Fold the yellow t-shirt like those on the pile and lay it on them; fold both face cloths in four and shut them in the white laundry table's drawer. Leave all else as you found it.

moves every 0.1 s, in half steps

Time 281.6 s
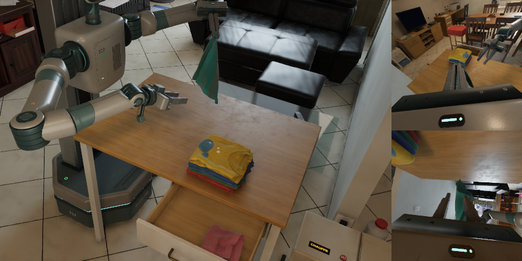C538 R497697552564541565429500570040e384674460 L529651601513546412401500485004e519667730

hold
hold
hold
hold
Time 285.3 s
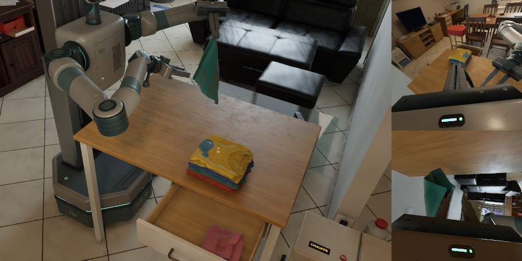C538 R500696602570545555438500578032e439674482 L529651601513546412401500485004e519667730

hold
hold
hold
hold
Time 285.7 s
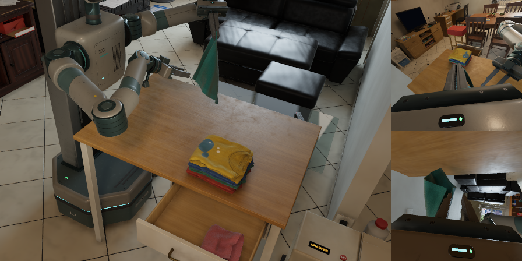C538 R500696602570545555438500578032e439674481 L529651601513546412401500485004e519667730

hold
hold
hold
hold
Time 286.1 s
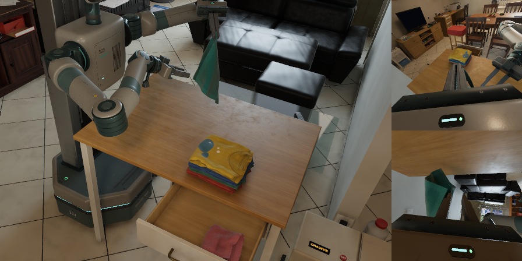C538 R500696602570545555438500578032e439674481 L529651601513546412401500485004e519667730

hold
hold
hold
hold
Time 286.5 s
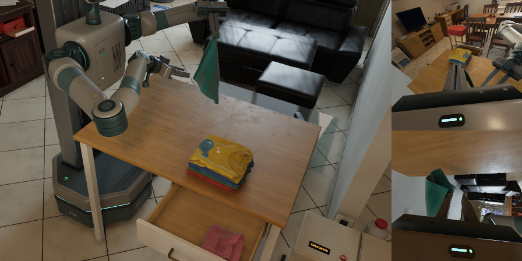C538 R500696602570545555438500578032e439674481 L529651601513546412401500485004e519667730

hold
hold
hold
hold
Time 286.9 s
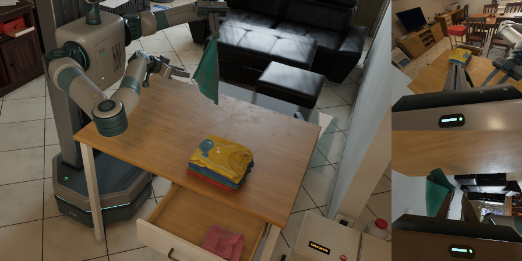C538 R500696602570545555438500578032e439674481 L529651601513546412401500485004e519667730

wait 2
R507504500
R518510505
R530516511
R536522517
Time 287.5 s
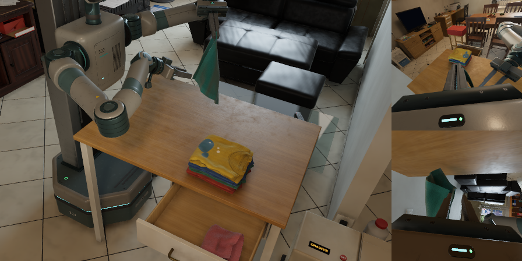C538 R503698603570545556438500578032e440675482 L529651601513546412401500485004e519667730

R539524522500502500500
R539524524e532522529
R534520525
R526518523
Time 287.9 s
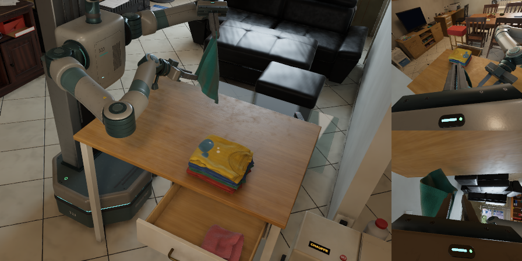C538 R509702606570546555438500579032e445679487 L529651601513546412401500485004e519666730

R515512514
hold
R501500502
R497498499500500500484
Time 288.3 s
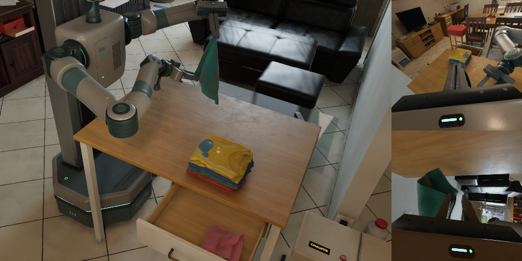C538 R511703608570545555438500579032e447680489 L529651601513546412401500485004e519666731

R499498498
hold
hold
R499498498500500500484
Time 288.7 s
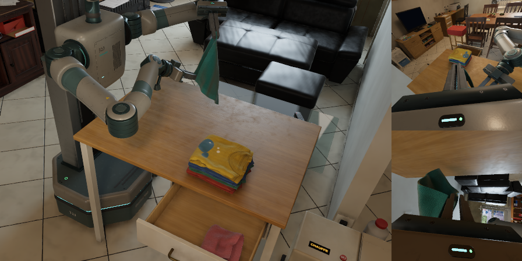C538 R511703608570546555438500579004e447680489 L529651601513546412401500485004e519666731

hold
R499496498
hold
hold
